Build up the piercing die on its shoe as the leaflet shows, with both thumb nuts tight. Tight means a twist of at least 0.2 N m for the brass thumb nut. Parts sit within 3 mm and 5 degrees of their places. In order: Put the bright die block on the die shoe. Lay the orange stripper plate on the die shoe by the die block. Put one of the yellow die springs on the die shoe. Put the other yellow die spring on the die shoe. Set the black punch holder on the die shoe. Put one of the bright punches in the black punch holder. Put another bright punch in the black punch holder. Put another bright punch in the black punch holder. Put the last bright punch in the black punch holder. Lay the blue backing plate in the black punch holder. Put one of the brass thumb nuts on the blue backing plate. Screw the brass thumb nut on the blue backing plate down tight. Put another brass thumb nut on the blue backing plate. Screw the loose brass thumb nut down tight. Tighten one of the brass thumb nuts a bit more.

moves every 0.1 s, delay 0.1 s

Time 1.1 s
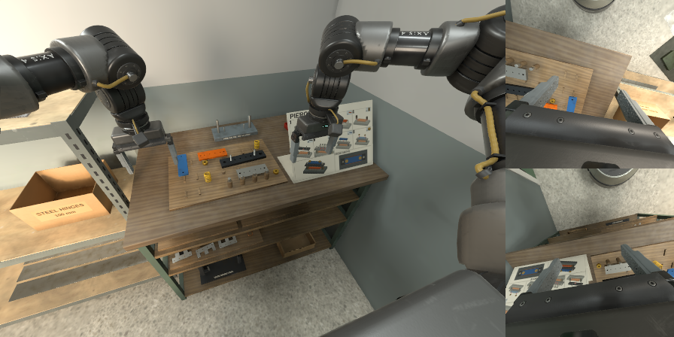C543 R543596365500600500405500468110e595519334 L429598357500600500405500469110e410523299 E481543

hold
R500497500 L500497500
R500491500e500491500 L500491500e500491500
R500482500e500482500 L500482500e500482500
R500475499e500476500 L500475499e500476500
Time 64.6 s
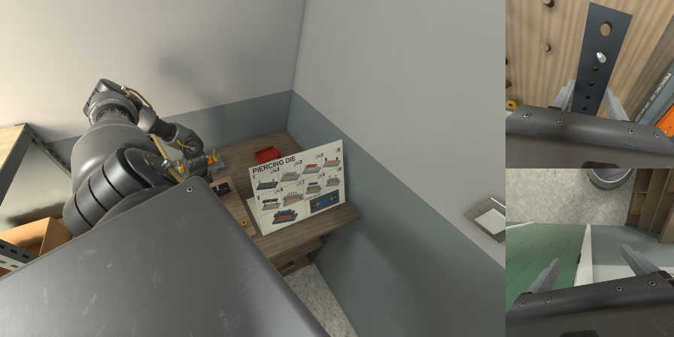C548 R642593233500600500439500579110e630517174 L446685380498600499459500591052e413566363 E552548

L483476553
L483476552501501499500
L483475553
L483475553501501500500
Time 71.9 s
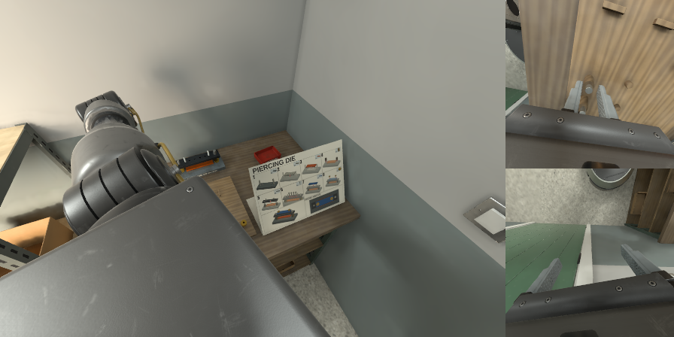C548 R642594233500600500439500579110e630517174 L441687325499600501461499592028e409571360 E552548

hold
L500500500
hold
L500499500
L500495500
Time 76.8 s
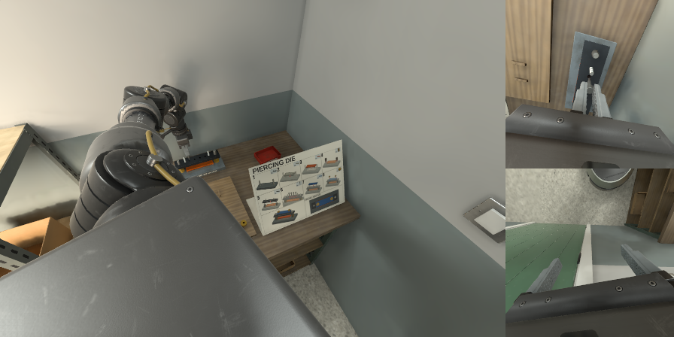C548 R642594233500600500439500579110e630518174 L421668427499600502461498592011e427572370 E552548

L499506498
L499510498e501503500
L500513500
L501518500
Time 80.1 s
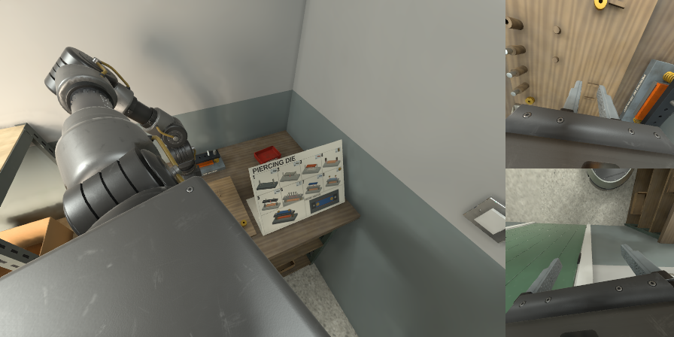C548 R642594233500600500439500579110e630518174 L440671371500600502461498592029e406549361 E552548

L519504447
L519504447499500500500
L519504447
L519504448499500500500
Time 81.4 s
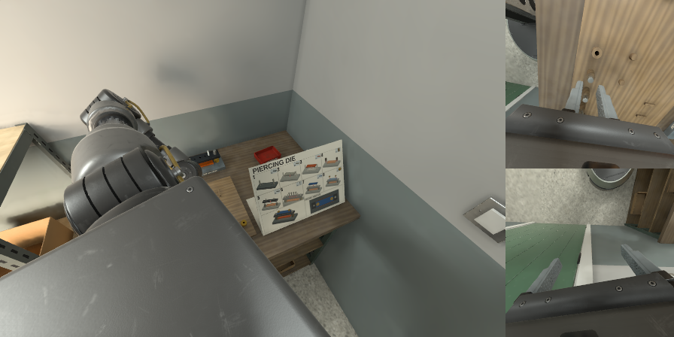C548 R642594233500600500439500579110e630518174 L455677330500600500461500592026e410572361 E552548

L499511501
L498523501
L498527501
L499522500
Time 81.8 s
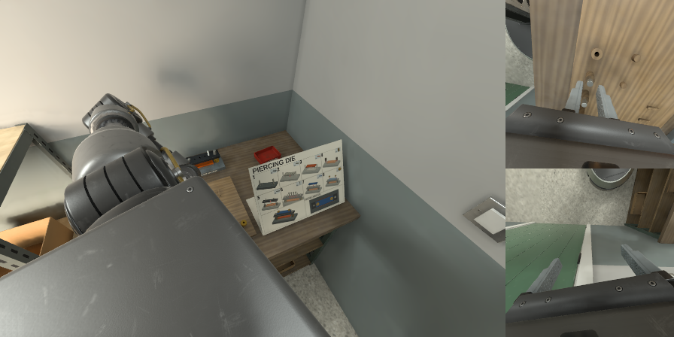C548 R642594233500600500439500579110e630518174 L454683330499600500461500592026e410574360 E552548

L500513500
hold
hold
L500500500500500500474
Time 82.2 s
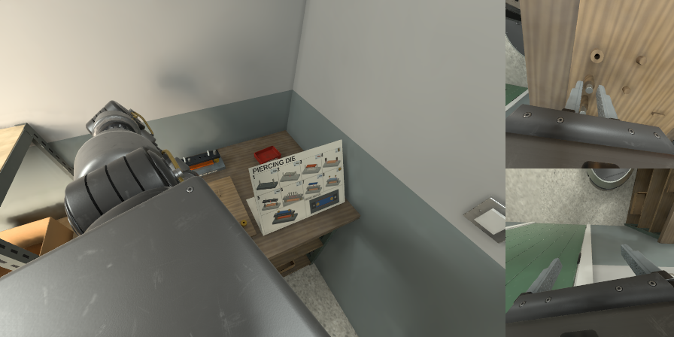C548 R642594233500600500439500579110e630518174 L454687330500600500461500592026e411578359 E552548

L500500500
hold
hold
L500499500
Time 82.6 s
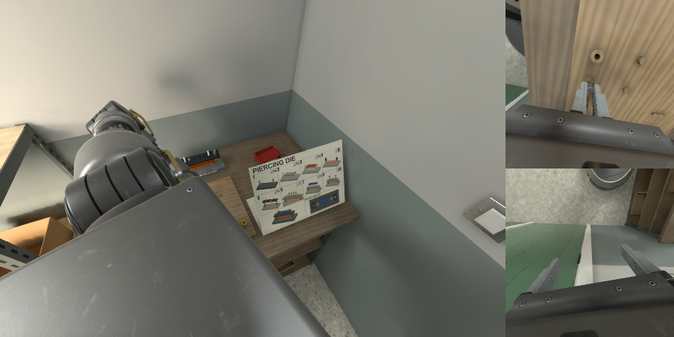C548 R642594233500600500439500579110e630518174 L454687330499600500461500592011e411578359 E552548

L500495500
L500489500
L500481500
L500476500
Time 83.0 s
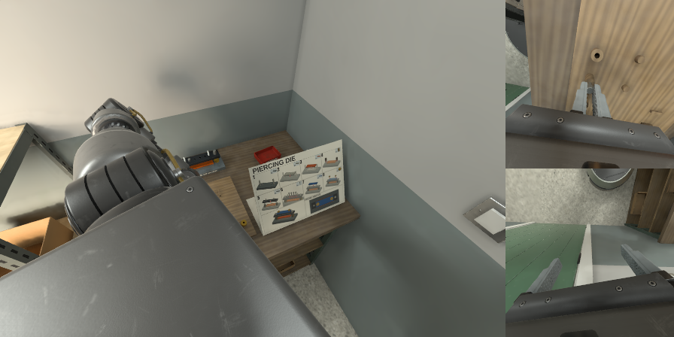C548 R642594233500600500439500579110e630518174 L454684330500600500461500592011e411577360 E552548

L500477499
L500483500
L500491500
L500496500
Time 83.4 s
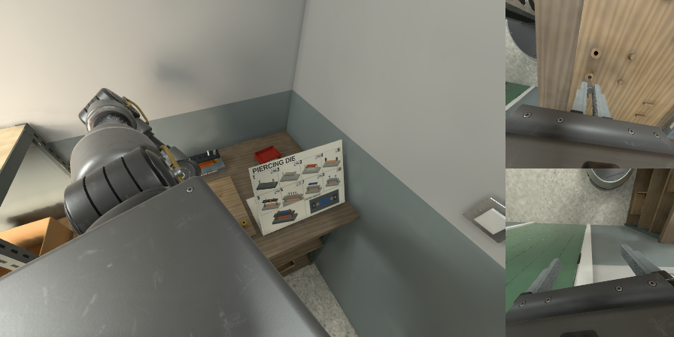C548 R642594233500600500439500579110e630518174 L454676330500600500461499592011e410571361 E552548

hold
hold
hold
L496499512
L492497525
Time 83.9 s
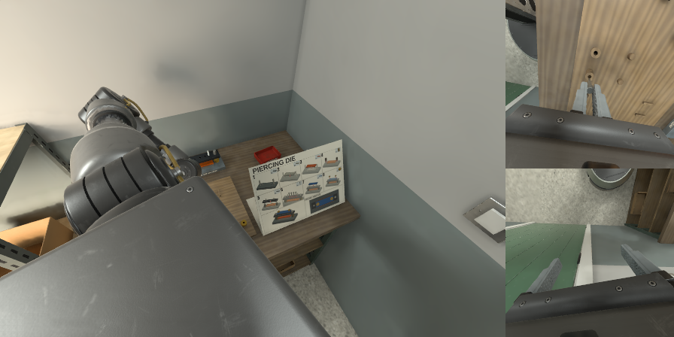C548 R642594233500600500439500579110e630518174 L454676330500600500461500592011e410570361 E552548

L488495541
L487495549
L485494555
L484494555
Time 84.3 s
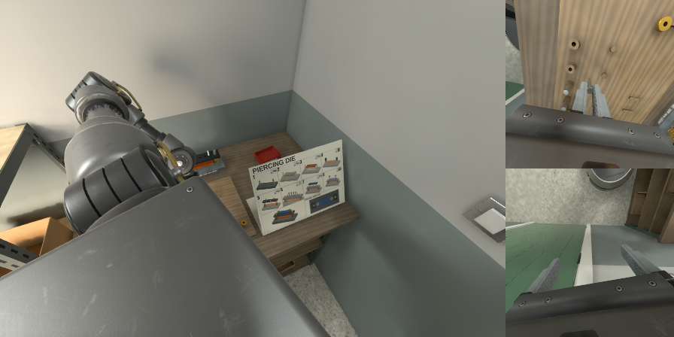C548 R642594233500600500439500579110e630518174 L450674344499600500461500592011e408560361 E552548

L484493556
L484494555
L484493555
L484494555
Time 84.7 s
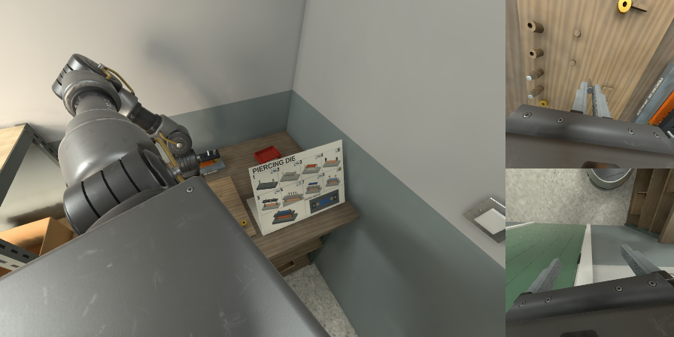C548 R642594233500600500439500579110e630518174 L444672367500600500461500592011e407552361 E552548

L484494555
L484494555501501500500
L485494555
L484494555
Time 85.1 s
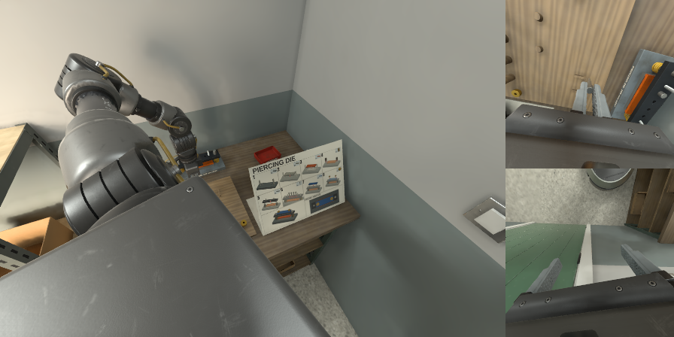C548 R642594233500600500439500579110e630518174 L438669390500600500462500592011e408553362 E552548

L484494556
L484494555
L486495547e525531511
L489497538e531524514
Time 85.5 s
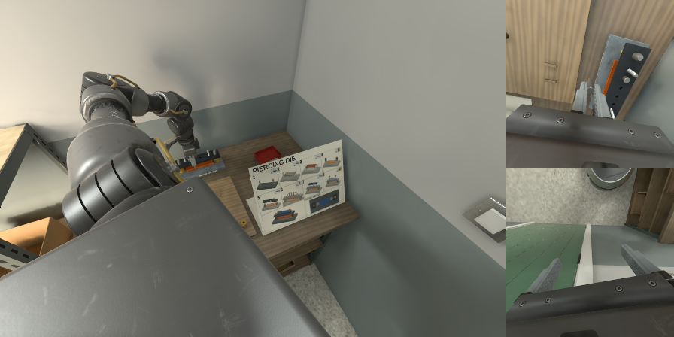C548 R642594233500600500439500579110e630518174 L431667412500600500462500592011e413564364 E552548

L490498534501500500500e539520517
L492501527e545519517
L494509517500500501500e553520516
L497509512e550516513
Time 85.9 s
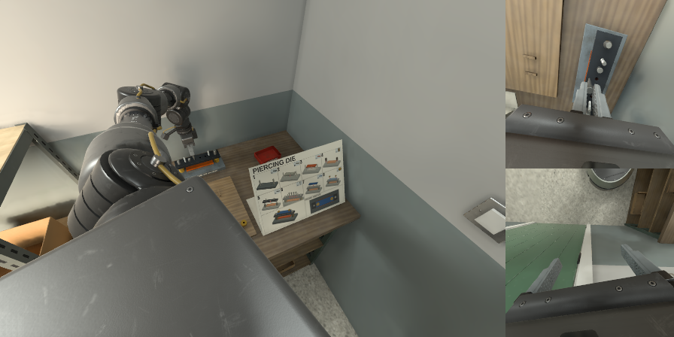C548 R642594233500600500439500579110e630517174 L428666426502600499461501592011e428573370 E552548

L499503509501500502500e531509507
Le511502502
hold
hold
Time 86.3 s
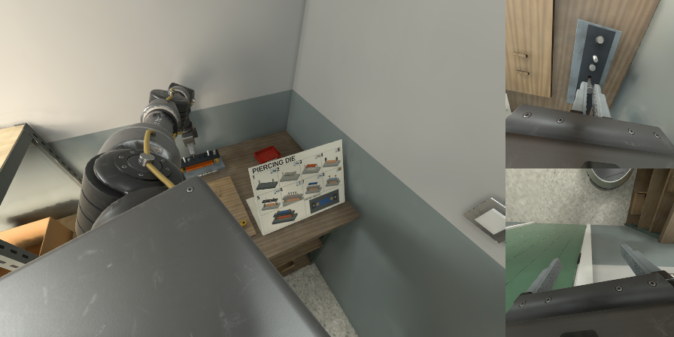C548 R642594233500600500439500579110e630517174 L427668429500600500461500592011e440577373 E552548

hold
hold
L501502501
L501504500501500502500e495501500
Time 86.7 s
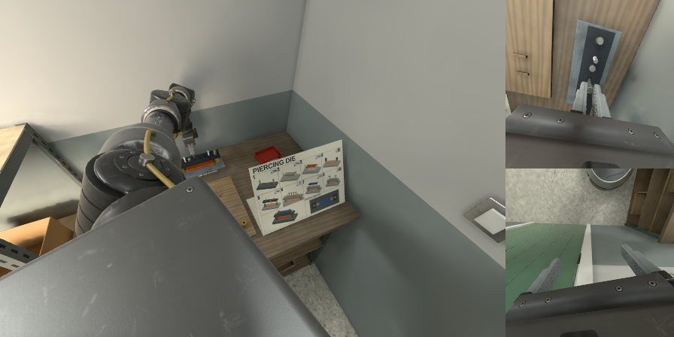C548 R642594233500600500439500579110e630518174 L427668429500600500461500592011e441577373 E552548

L500508500e500505498
L498511500
L500518500
L500522500
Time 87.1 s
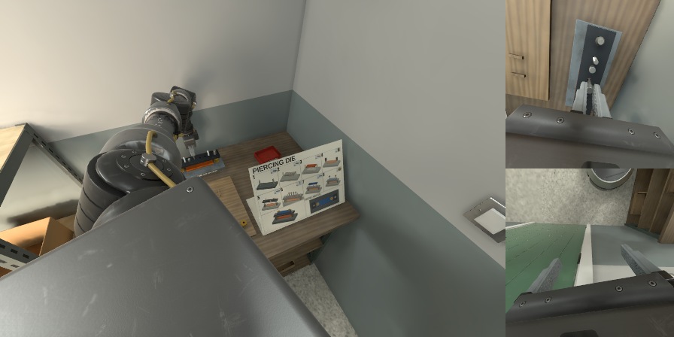C548 R642594233500600500439500579110e630517174 L427671429498600500461499592011e442579373 E552548

L501520500
L500514500
L500507499
hold
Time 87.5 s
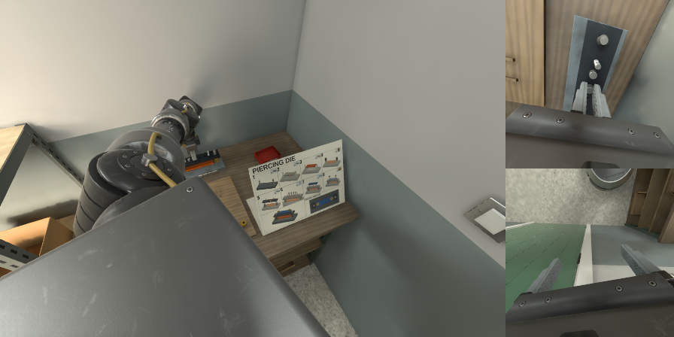C548 R642594233500600500439500579110e630517174 L427679429498600501461499592011e445585371 E552548

hold
L500501499499500500500
hold
hold
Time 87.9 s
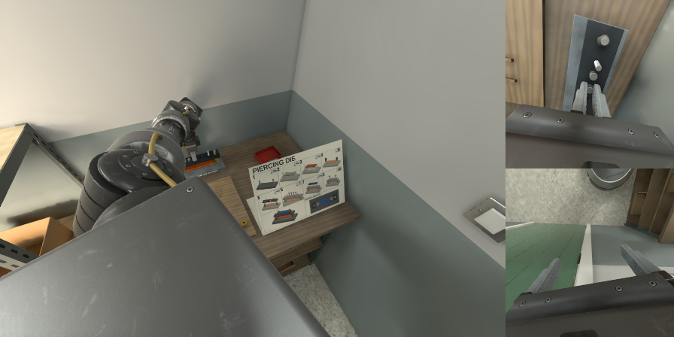C548 R642594233500600500439500579110e630517174 L427679429498600501461499592011e445585371 E552548

hold
L500501499500500500514
hold
hold
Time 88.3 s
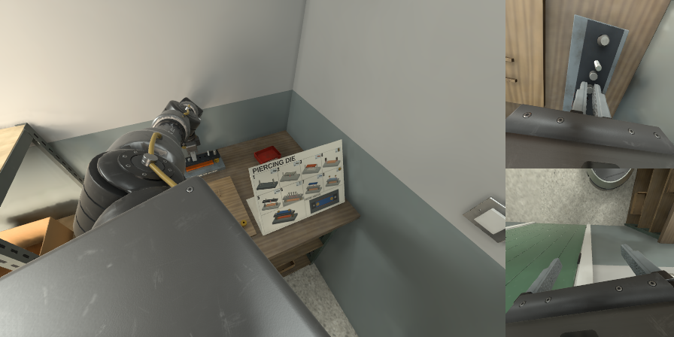C548 R642594233500600500439500579110e630518174 L427679429498600501461499592011e446585371 E552548

hold
hold
L500499500
L500494498e490490502
L502484495e468473502
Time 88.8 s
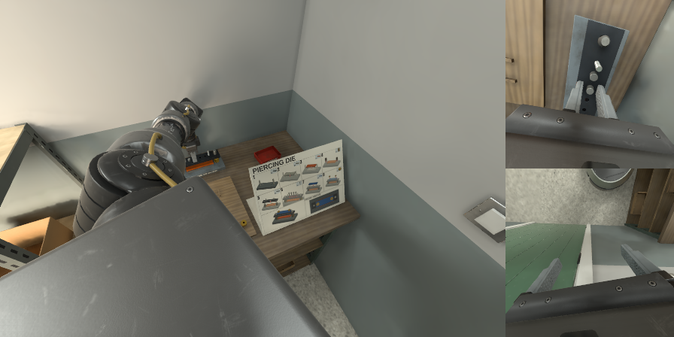C548 R642594233500600500439500579110e630517174 L427679429498600500461499592025e446585371 E552548

L504481488e448464497
L509485478e442469490
L513493469e451478487
L516497466e462481486
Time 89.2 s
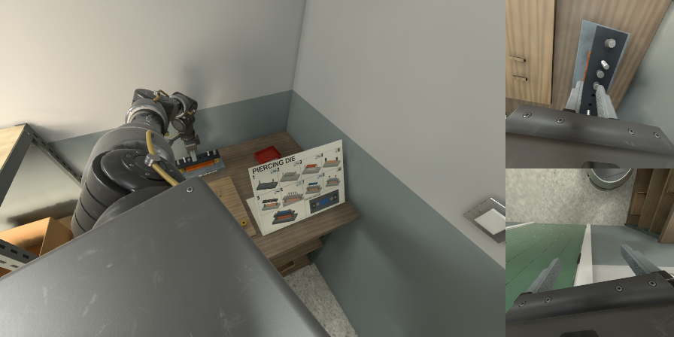C548 R642594233500600500439500579110e630518174 L429674424498600500461499592025e428574370 E552548

L521499457499500499500
L524501449
L525501443
L524501442
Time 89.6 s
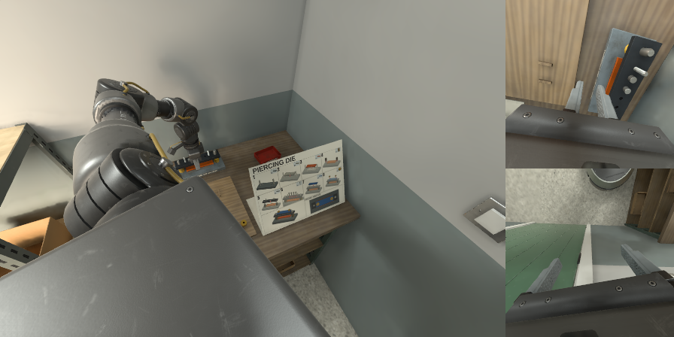C548 R642594233500600500439500579110e630517174 L436673408498600501461498592025e414565365 E552548

L524500442499500498500
L525501443499500498504
L524501444
L524501444
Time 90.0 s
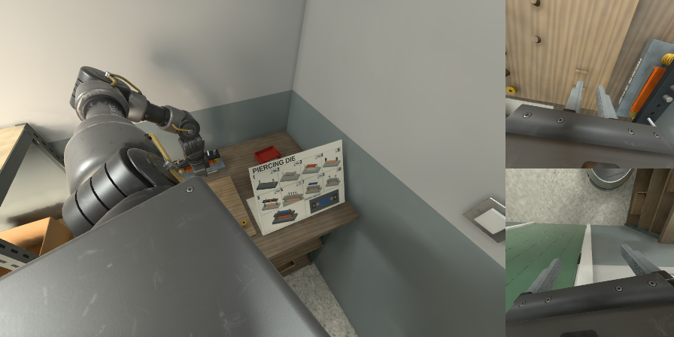C548 R642594233500600500439500579110e630518174 L446673385499600501461499592025e410559363 E552548

L524500445
L524501445499500500505
L524501445499500500505
L524501445499500500496
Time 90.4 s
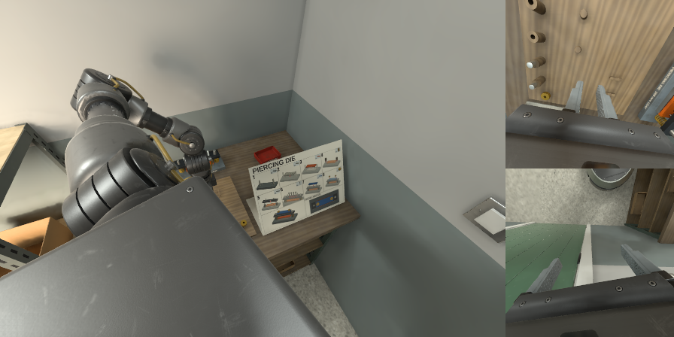C548 R642594233500600500439500579110e630517174 L455673363499600501461499592030e410561363 E552548

L524500445
L522501449
L517506463499500499500
L510511478
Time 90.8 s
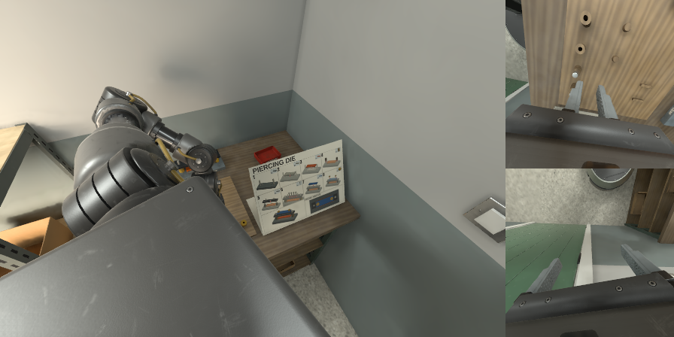C548 R642594233500600500439500579110e630517174 L465674341500600501461499592026e416573364 E552548

L504509490
hold
hold
hold
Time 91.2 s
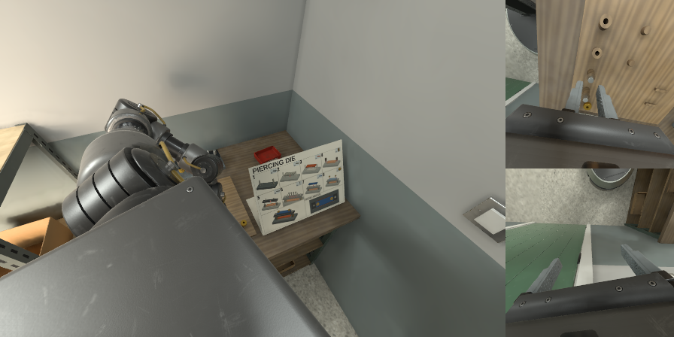C548 R642594233500600500439500579110e630517174 L467677335501600500461500592026e418579364 E552548

L500502500e503498502
L499512500501500501500e505505501
L499522502e505513497
L499525501
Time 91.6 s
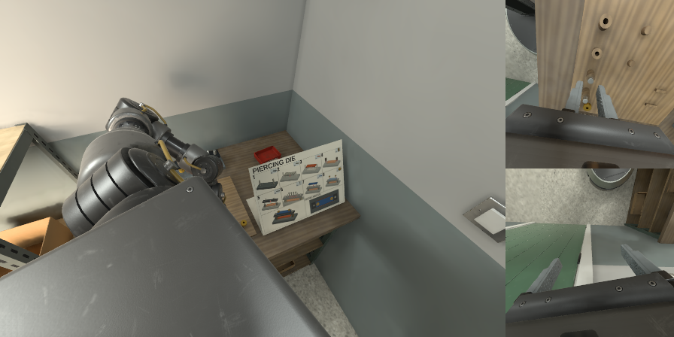C548 R642594233500600500439500579110e630518174 L467680335500600500461500592026e420581364 E552548

L500522501
L500513500
hold
hold
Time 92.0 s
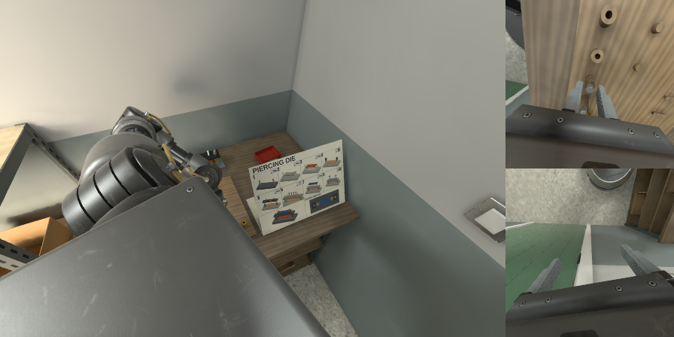C548 R642593233500600500439500579110e630517174 L467687335500600500461499592026e420584362 E552548

L500499500500500501474
hold
hold
hold
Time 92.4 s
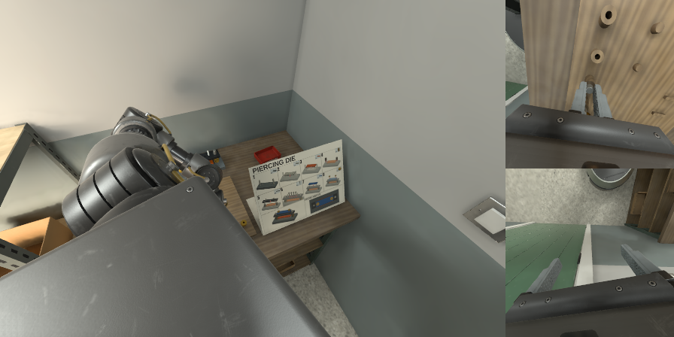C548 R642594233500600500439500579110e630517174 L467687335499600501461499592012e420585363 E552548

L500499500
L500495500
L500489500
L500482500
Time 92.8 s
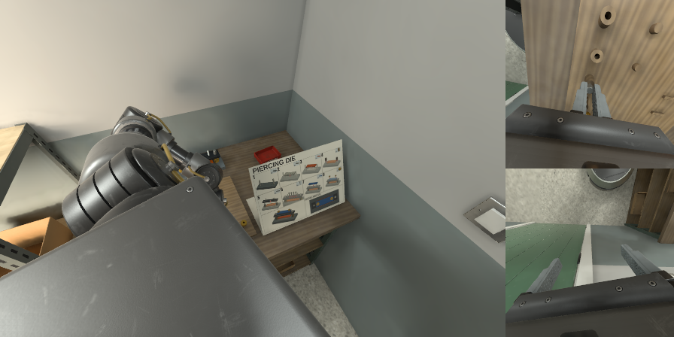C548 R642594233500600500439500579110e630517174 L467686335499600501461499592011e420584363 E552548

L500477500
L500477499
L500482499
L499490500
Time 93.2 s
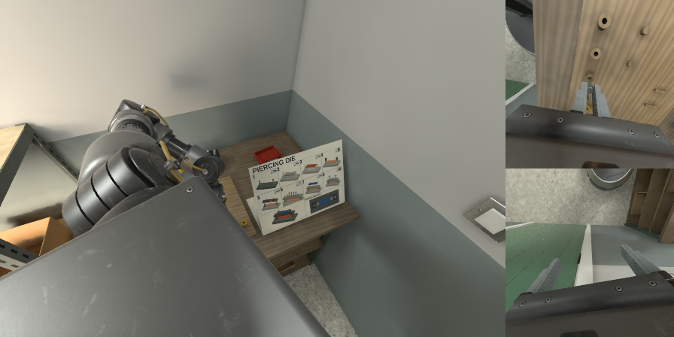C548 R642594233500600500439500579110e630517174 L467677335499600501461499592011e420580364 E552548

hold
L500500500
hold
hold
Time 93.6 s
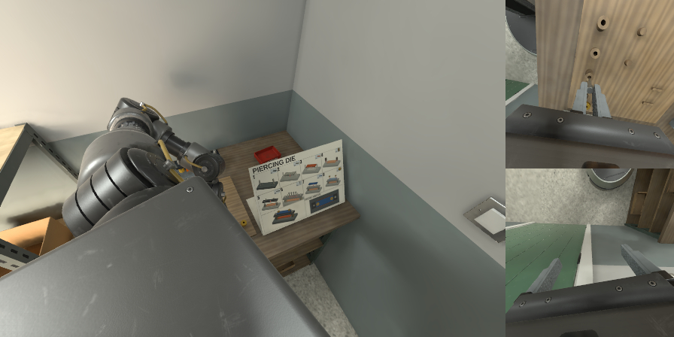C548 R642594233500600500439500579110e630517174 L467676335499600501461499592011e420579364 E552548

L496498511
L491497524
L486495539
L482495548
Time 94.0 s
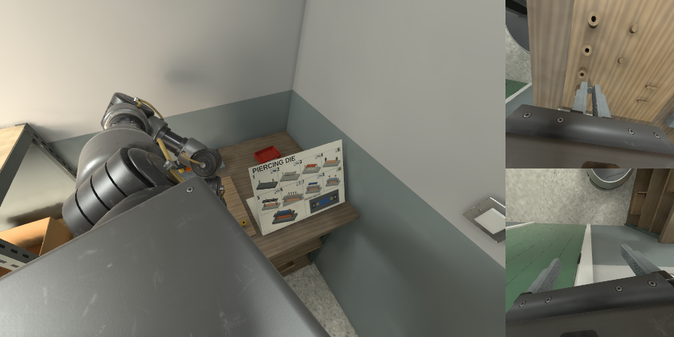C548 R642594233500600500439500579110e630517174 L465675342498600500461499592011e417575364 E552548

L481494553500501499500
L481494553
L481493554
L481493554
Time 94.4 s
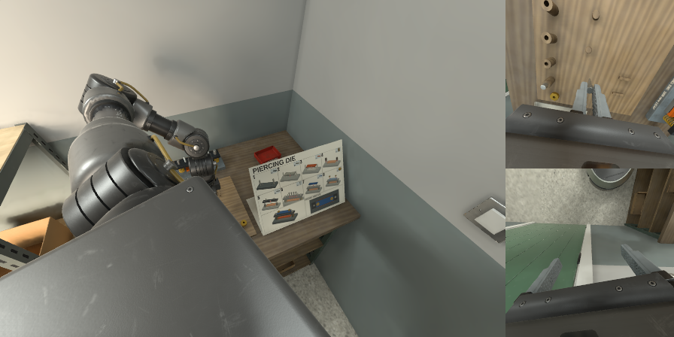C548 R642593233500600500439500579110e630517174 L457673363499600500462500593011e412563363 E552548

L480493554500500500500
L481494553
L481494554
L480494554
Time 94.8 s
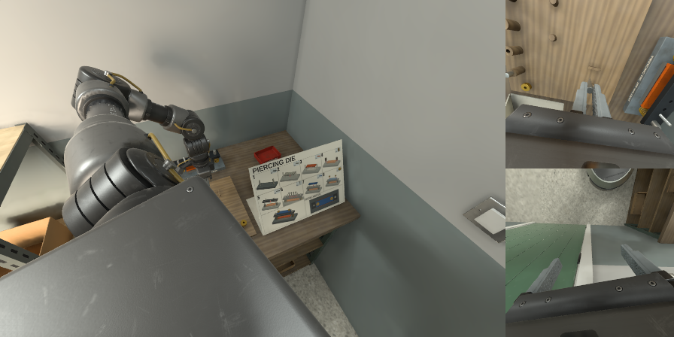C548 R642594233500600500439500579110e630517174 L450670385499600499462500593011e410559363 E552548

L480494554
L481494554
L481494555
L481494552
